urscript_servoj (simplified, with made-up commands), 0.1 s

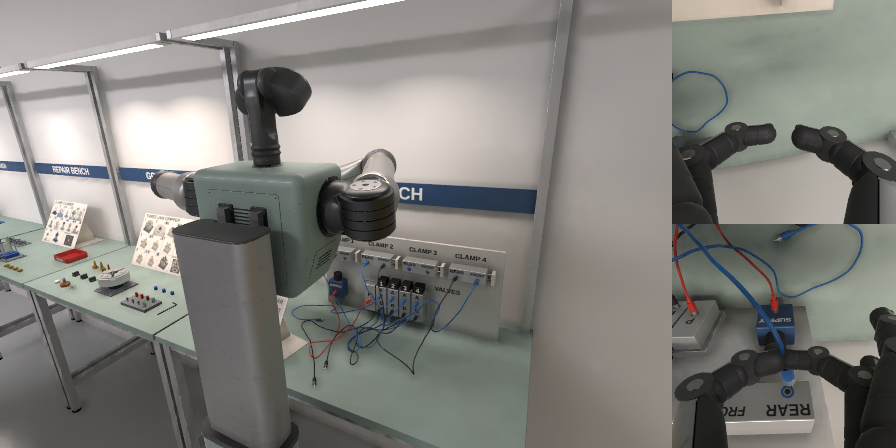R joints 98 -13 -108 84 -72 -5 95, 488 147 235, 26 1 -97, -4 100 0, 0, tips 0 -8 128, 23 78 145, 0 4 130, -23 78 145. L joints 86 75 -98 106 -74 -6 11, 460 432 201, 7 -2 -100, 33 94 0, 11, tips 0 15 129, 23 -103 129, 0 -14 130, -23 -103 129. Torso joints 922. Base. Camera -587 -534 793, 83 47 -31, 48 -87 -5
right: servoj([1.7109, -0.2340, -1.8874, 1.4634, -1.2631, -0.0903, 1.6600])
right: rq_move(255)
right: set_thumb([0.000, -0.008, 0.128])
right: set_index([0.023, 0.078, 0.145])
right: set_middle([0.000, 0.004, 0.130])
right: set_ring([-0.023, 0.078, 0.145])
left: servoj([1.4943, 1.3053, -1.7157, 1.8577, -1.2959, -0.0980, 0.2002])
left: rq_move(232)
left: set_thumb([0.000, 0.015, 0.129])
left: set_index([0.023, -0.103, 0.129])
left: set_middle([0.000, -0.014, 0.130])
left: set_ring([-0.023, -0.103, 0.129])
set_torso([0.922])
set_base([0.000, 0.000, 0.0000])

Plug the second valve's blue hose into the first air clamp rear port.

right: servoj([1.7108, -0.2337, -1.8875, 1.4628, -1.2627, -0.0901, 1.6590])
right: set_thumb([0.000, -0.003, 0.125])
right: set_index([0.023, 0.078, 0.146])
right: set_middle([0.000, -0.005, 0.124])
right: set_ring([-0.023, 0.078, 0.146])
left: servoj([1.4940, 1.3047, -1.7159, 1.8565, -1.2957, -0.0977, 0.1999])
left: rq_move(231)
left: set_middle([0.000, -0.014, 0.131])
set_base([0.000, 0.000, 0.0005])
